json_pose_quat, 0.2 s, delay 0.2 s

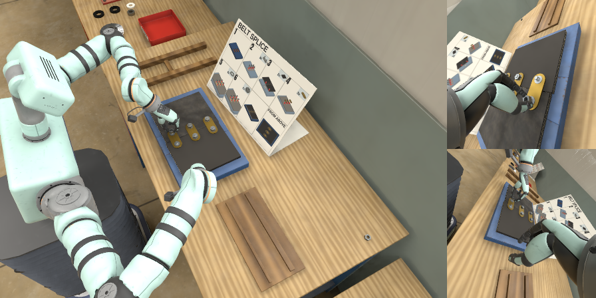R 432 -267 999, 0 0 -100, 41 91 0, 17, tips 13 19 105, 13 60 105, 5 36 62. L 449 15 918, 1 0 -100, -83 56 -1, 6, tips 14 -26 105, 13 -51 105, 5 -37 55. Base. Camera 290 -717 1887, 25 50 -83, 90 -44 0
{"right": {"position": [0.432, -0.267, 0.999], "rotation": [0.001, 0.212, 0.977, 0.002], "gripper": 0.017, "thumb": [0.013, 0.019, 0.105], "index": [0.013, 0.060, 0.105], "middle": [0.005, 0.036, 0.062]}, "left": {"position": [0.449, 0.015, 0.918], "rotation": [0.002, -0.468, 0.884, -0.003], "gripper": 0.006, "thumb": [0.014, -0.026, 0.105], "index": [0.013, -0.051, 0.105], "middle": [0.005, -0.037, 0.055]}, "base": [0.000, 0.000, 0.000]}

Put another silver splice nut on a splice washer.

{"right": {"middle": [0.005, 0.037, 0.062]}, "left": {"position": [0.449, 0.015, 0.915], "gripper": 0.000, "thumb": [0.013, -0.032, 0.103], "index": [0.014, -0.046, 0.103], "middle": [0.005, -0.037, 0.054]}}
